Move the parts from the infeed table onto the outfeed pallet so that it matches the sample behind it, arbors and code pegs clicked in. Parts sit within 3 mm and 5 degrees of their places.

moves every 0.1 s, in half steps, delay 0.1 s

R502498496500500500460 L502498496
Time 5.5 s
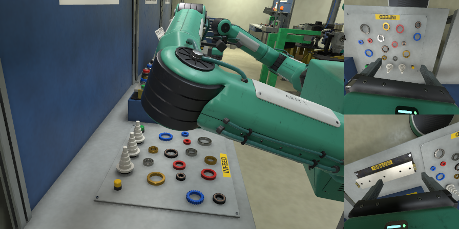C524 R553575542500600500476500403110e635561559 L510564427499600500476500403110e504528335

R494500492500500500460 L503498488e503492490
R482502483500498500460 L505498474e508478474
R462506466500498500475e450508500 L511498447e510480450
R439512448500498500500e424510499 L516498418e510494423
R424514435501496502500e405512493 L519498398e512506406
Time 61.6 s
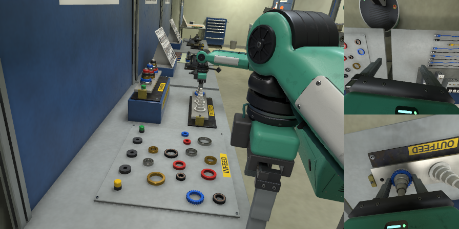C524 R546620604500600500491500400059e628563559 L530563320499600500476500403110e566550244

R500500497
hold
R502500499500500500514
R502500499500500500513
hold
hold
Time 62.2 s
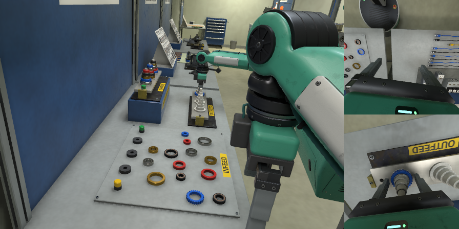C524 R546621604500600500491500400072e628564559 L530563320499600500476500403110e566550244

R502494499
R502482499
R500466497
R500440497
R500420497
R501416494e490480503
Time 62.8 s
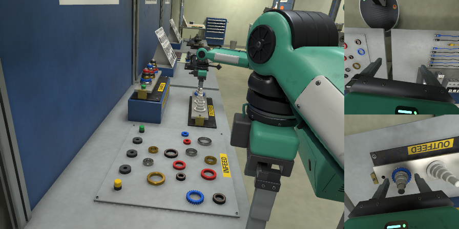C524 R546614604500600500491500400072e628562559 L530563320499600500476500403110e566550244

R496424485
R489444456
R481464424502500499504
R474482405
R471494394
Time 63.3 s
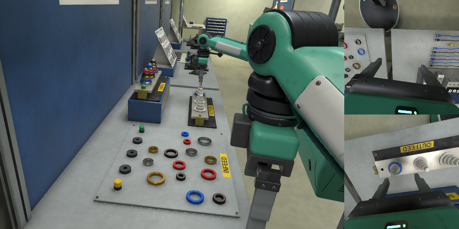C524 R544597595500600500491500400076e628559559 L530563320499600500476500403110e566550244

R472498392
R472498392
R472500392e478498501
R470500390
R470498390
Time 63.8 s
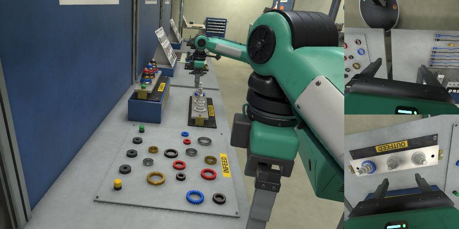C524 R535596566500600501491501400076e626559559 L530563320499600500476500403110e566550244

R470500390
R472502392
R472504392
R470508393498500501500
R470510393e436504488
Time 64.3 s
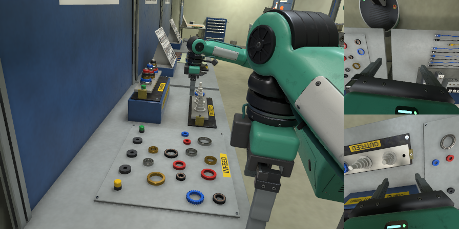C524 R527596537500600501491501400076e615561558 L530563320499600500476500403110e566550244

R473512393e438504487
R473514393e432506483
R471516394e426512478
R471516394
R471516394
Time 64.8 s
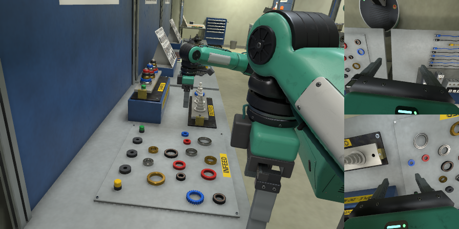C524 R519600510500600501491501400076e597563554 L530563320499600500476500403110e566551244

R472516396498500501500
R474516395
R474516395
R471518394e419510445
R472518396e424510442
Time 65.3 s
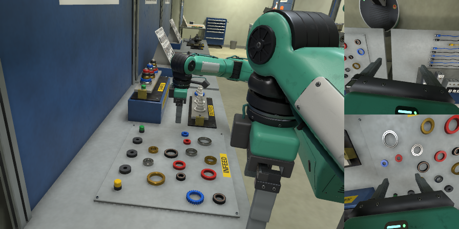C524 R510605478500600500491500400076e574568543 L530563320499600500476500403110e566551244

R472516396e425510436
R472518396
R471516397
R472516396
R474518398498500501500
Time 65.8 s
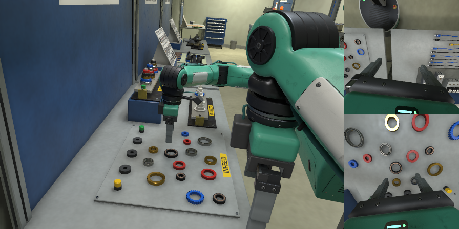C524 R501611449500600501491501400076e554570524 L530563320499600500476500403110e566550244

R474520398
R475534406e455514419
R479548418e466516431
R488552447
R494548475
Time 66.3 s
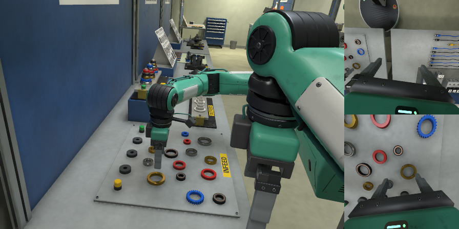C524 R494619422500600500491500400076e540574502 L530564319499600500476500403110e566550244

R500536493
R503522500
R504510502
hold
R501498502
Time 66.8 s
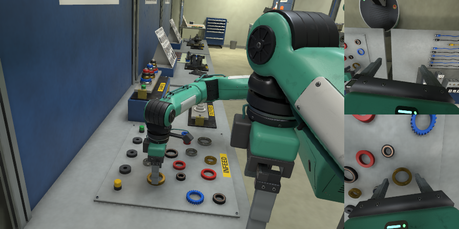C524 R493628419500600500491500400076e540579499 L530563320499600500476500403110e566550244

R501498502
hold
hold
R502498503
R504498505
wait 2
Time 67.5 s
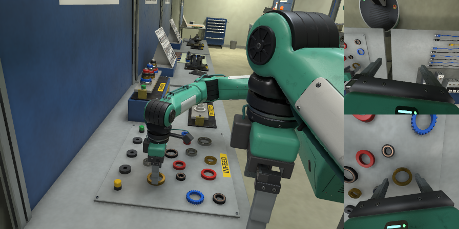C524 R493628419500600500491500400076e540579499 L530563320499600500476500403110e566550244

hold
R502510499
R502518499
R502516499
R500510500
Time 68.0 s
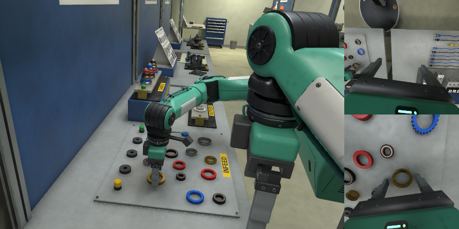C524 R493631419500600500491500400076e540580499 L530563320499600500476500403110e566550244

hold
R503500500
R503500500500500500460
R503500500500500500460
R503498500500500500460
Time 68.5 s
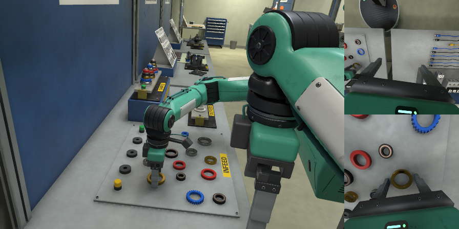C524 R493632419500600500491500400070e540581498 L530563320499600500476500403110e566550244

R503498500500500500490
R501498502500500500490
R502498503500500500490
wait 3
R503498500
hold
hold
R501482502
R502464503
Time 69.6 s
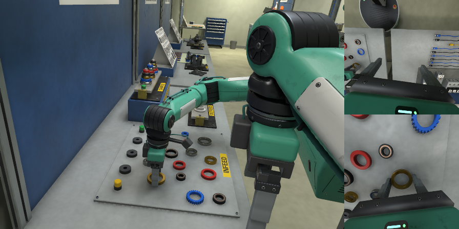C524 R493633419500600500491500400059e540581498 L530563320499600500476500403110e566550244

R505436514
R512418529
R520422557e517462550
R529440586e533470570
R533458600e545480581
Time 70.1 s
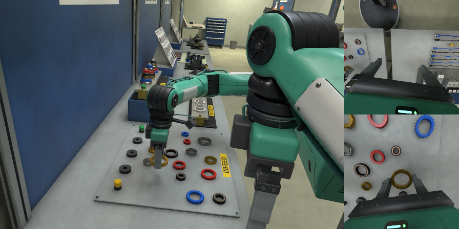C524 R495617425500600500491500400059e541574505 L530564319499600500476500403110e566550244

R536472605e554488582
R536478608e560490580
R534480607e566490578
R534478607e572490576
R537478607e575490571
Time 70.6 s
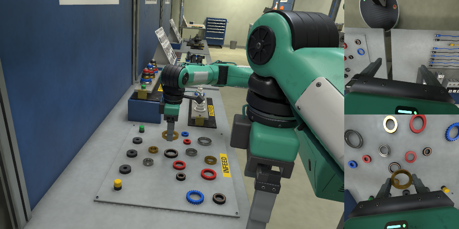C524 R503609450500600500491500400059e557570528 L530563320499600500476500403110e566550244

R537478607e576486565
R537478607e581488562
R536478605e579488553
R534478607e579488546
R535478604e581488542
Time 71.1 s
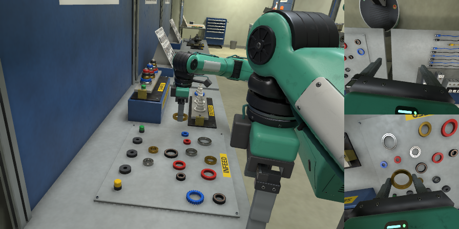C524 R513603482500600500491500400059e579566546 L530563320499600500476500403110e566550244

R536480605e583484538
R536480605
R536478605
R534480607
R534484607
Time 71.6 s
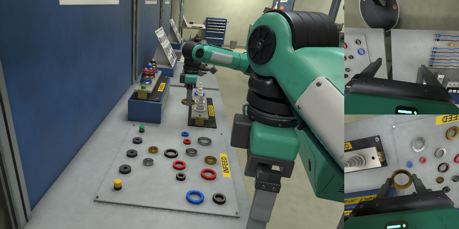C524 R523597511500600499491499400059e602563556 L530563320499600500476500403110e566550244

R536488605
R536490605
R534492607
R534494607
R536496605
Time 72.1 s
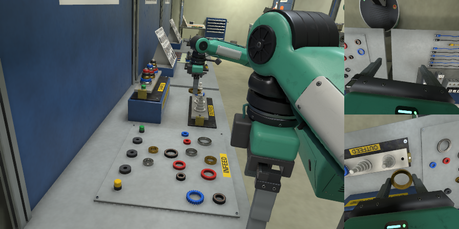C524 R532595541500600499491499400059e621561559 L530563320499600500476500403110e566550244

R536498605
R535500604
R533502598e524490502
R527510577
R519518553
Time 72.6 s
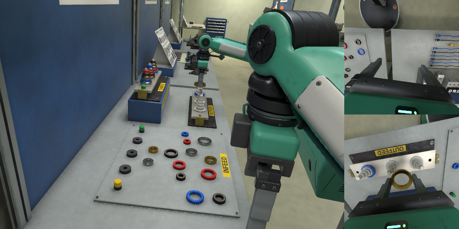C524 R541595570500600499491499400059e632559559 L530563320499600500476500403110e566550244

R510522527
R504516509
R502508499
hold
hold
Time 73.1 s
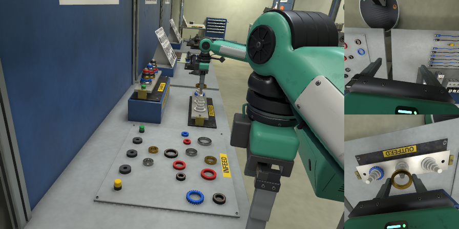C524 R544600578500600500491500400059e634559559 L530563320499600500476500403110e566550244

hold
hold
hold
R502496496
R501496494
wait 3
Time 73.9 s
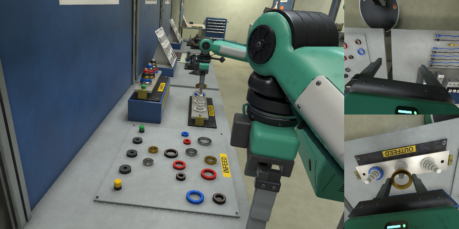C524 R544600577500600500491500400059e634559559 L530563320499600500476500403110e566550244

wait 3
R502508499
R503522500
R504540499
R503554498
R503558498
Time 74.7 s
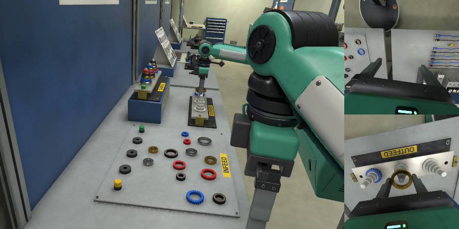C524 R544607577500600500491500400059e635560559 L530563320499600500476500403110e566550244

R502552499
R502538499
R502524499
R502518499
R502514499
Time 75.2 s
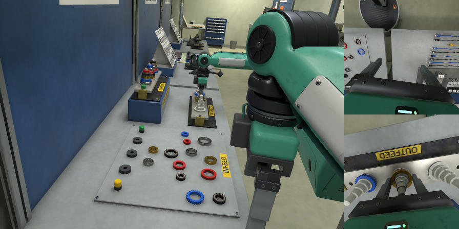C524 R544619577500600500491500400059e635561559 L530563320499600500476500403110e566550244

R502506499
hold
hold
R502500499500500500515
R502500499500500500513
hold
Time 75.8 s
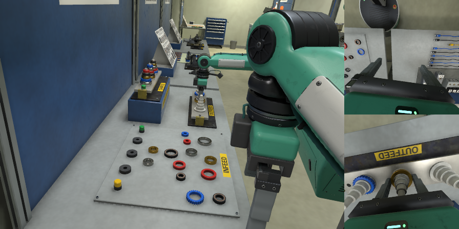C524 R544621577500600500491500400072e635562559 L530563320499600500476500403110e566550244

hold
R503490498
R502474499
R502452499
R500428500
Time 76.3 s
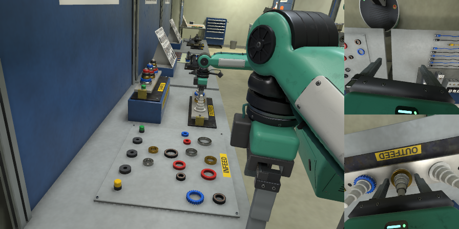C524 R544619577500600500491500400072e635562559 L530563320499600500476500403110e566550244

R500418497
R501418492
R500432470
R498454437
R496474408500500500504
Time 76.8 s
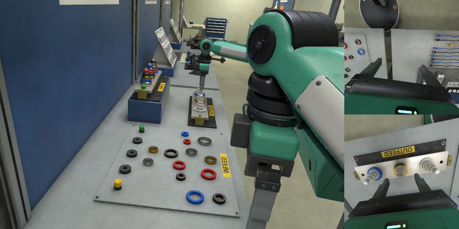C524 R544599574500600500491500400072e634559559 L530563320499600500476500403110e566550244

R497488392e494496502
R496498388e488496501
R495502386e478500501
R495508386e473506500
R495514386e466506501
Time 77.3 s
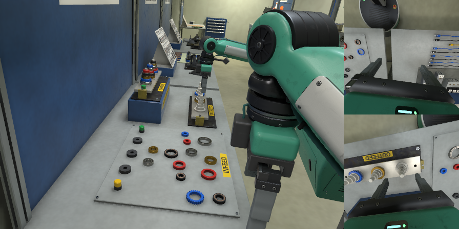C524 R542596550500600500491500400076e633559559 L530563320499600500476500403110e566550244

R496520388
R498526390
R498534390
R497538392
R497542395
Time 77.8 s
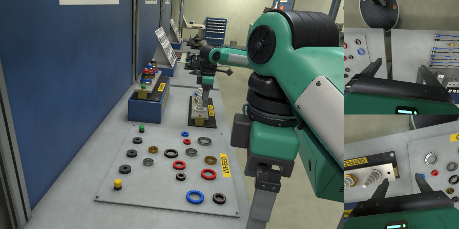C524 R541603516500600501491500400076e622562559 L530563320499600500476500403110e566550244

R496544398
R497552405e431524484
R498562414e438528484
R499564436e454534485
R501560462e470528487
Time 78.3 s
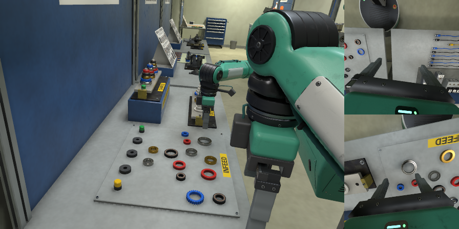C524 R539617490500600501491501400076e604569556 L530563320499600500476500403110e566550244

R502544483
R504530495
R502516499
hold
hold
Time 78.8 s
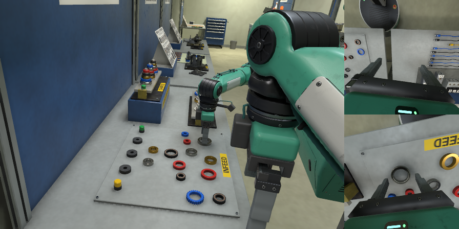C524 R539628484500600500491500400076e600574554 L530563320499600500476500403110e566550244

hold
hold
hold
R502500503
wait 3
R507502500
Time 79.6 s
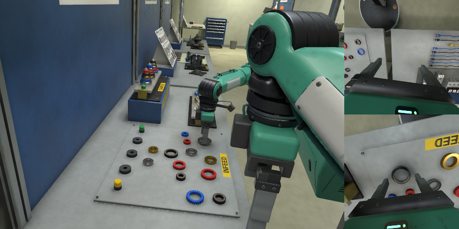C524 R539628485500600500491500400076e601574554 L530563320499600500476500403110e566550244

R513506500
R510514500
R506518501
R501514502
R500508500
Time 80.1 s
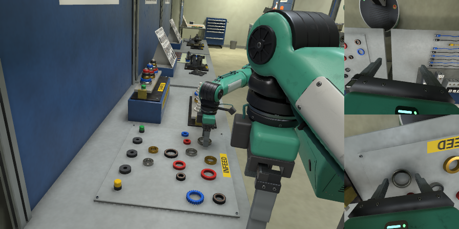C524 R540632485500600500491500400076e602575554 L530563320499600500476500403110e566550244

hold
hold
R503498500500500500460
R503498500500500500460
R503500500500500500460
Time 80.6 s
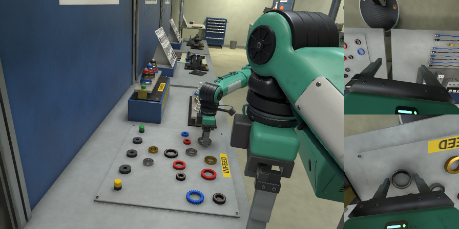C524 R540633485500600500491500400060e602575554 L530563320499600500476500403110e566550244

R503500500498500501490
R503500500500500500490
R503500500500500500490
hold
hold
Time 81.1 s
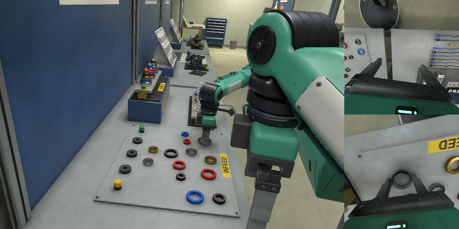C524 R540633485500600500491500400059e602575554 L530563320499600500476500403110e566550244

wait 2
R500478500
R500452503
R502424516
R503408535
R501410559
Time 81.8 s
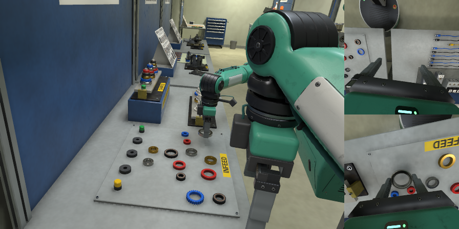C524 R540623486500600500491500400059e603572555 L530563320499600500476500403110e566550244

R501424579
R503438590
R503446598
R502452600
R502456603
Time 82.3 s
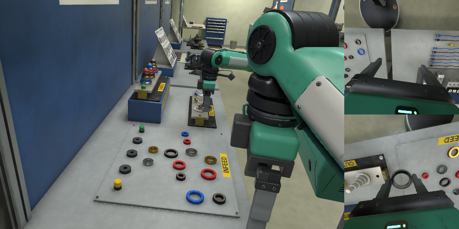C524 R541602510500600499491499400059e617563559 L530563320499600500476500403110e566550244

R502464606e540480503
R503472608
R504482606
R504494602
R503510580
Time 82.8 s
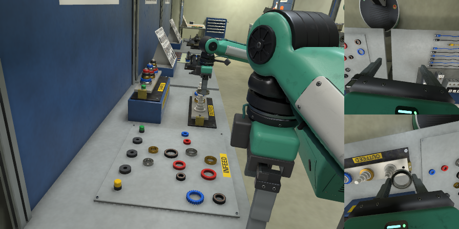C524 R541595539500600499491499400059e629559559 L530563320499600500476500403110e566550244

R501520554
R500522527503500500500
R502518509
R503510500
hold
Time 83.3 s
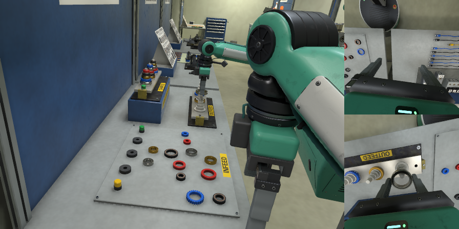C524 R541600550500600500491500400059e633560559 L530563320499600500476500403110e566550244

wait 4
R500496497
R499496496
hold
R502498499
hold
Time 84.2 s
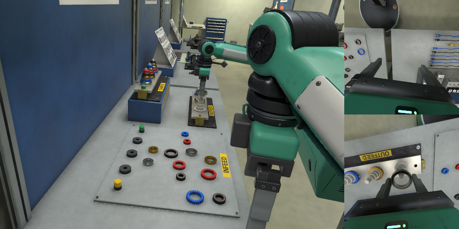C524 R541600550500600500491500400059e632560559 L530563320499600500476500403110e566550244

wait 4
R504508499
R504522499
R504542499
R503556498
R503558498
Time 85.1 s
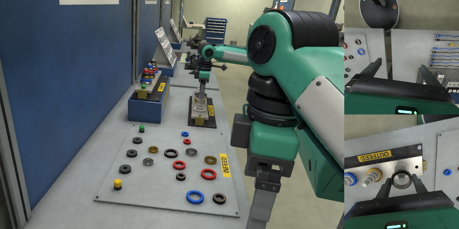C524 R541605550500600500491500400059e633560559 L530563320499600500476500403110e566550244

R502550499
R502538499
R503526500
R502518499
R502514499
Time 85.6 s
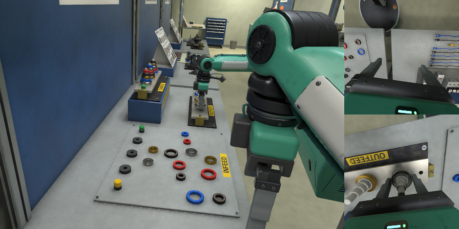C524 R541618550500600500491500400059e634562559 L530563320499600500476500403110e566550244

R502508499
hold
hold
R502500499500500500514
R502500499500500500513
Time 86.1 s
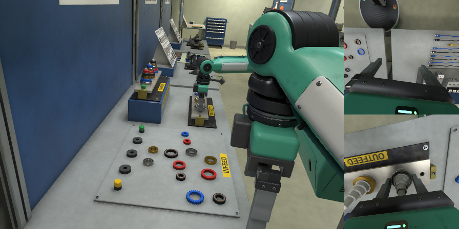C524 R541621550500600500491500400059e634563559 L530563320499600500476500403110e566550244

hold
hold
R503486498
R502466499
R500444500
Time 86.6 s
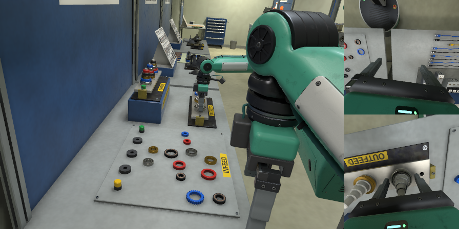C524 R541619550500600500491500400072e634562559 L530563320499600500476500403110e566550244

R500424500
R501416494
R502416486e487486502
R500436460e481488502
R498466424e473496500
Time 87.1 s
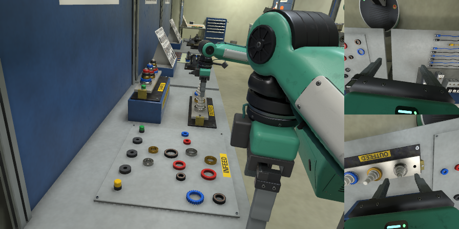C524 R541599547500600500491500400072e633560559 L530563320499600500476500403110e566550244

R498492400500500500497e467504500
R499506391500500500507e459508498
R498512390e454506499
R498516390
R499518391
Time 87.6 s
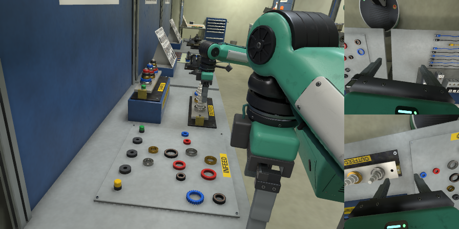C524 R540598520500600501491501400069e624560559 L530563320499600500476500403110e566550244

R497520392
R497518392
R498518390
R498520390
R499520391e407514469
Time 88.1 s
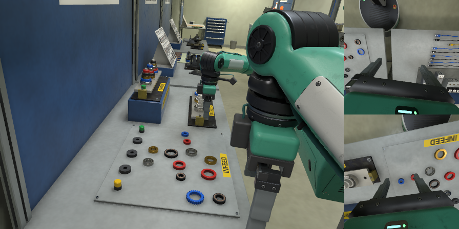C524 R539604490500600501491501400069e604564556 L530563320499600500476500403110e566550244

R498520394
R497518392
R497518392
R499518391
R499520391
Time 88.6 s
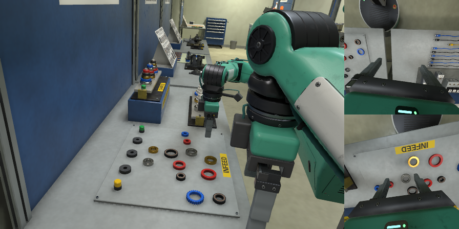C524 R537610460500600501491501400069e578569544 L530563320499600500476500403110e565551244

R498522394497500500500
R497530400
R498544407e437530425
R501552427e457530442
R502552459
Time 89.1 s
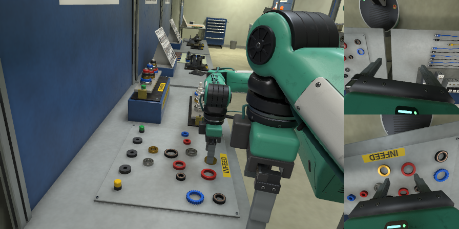C524 R536619432501600500491500400069e555576524 L530563319499600500476500403110e566550244

R502544483
R502530496
R501516502
hold
R503500500
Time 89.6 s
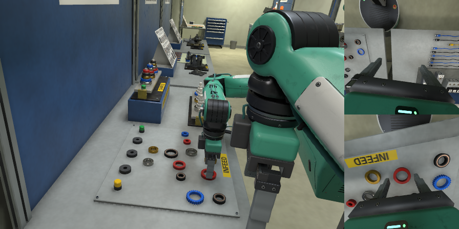C524 R536628428501600500491500400069e552582519 L530563320499600500476500403110e566550244

hold
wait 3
R504500505
hold
R502498503
hold
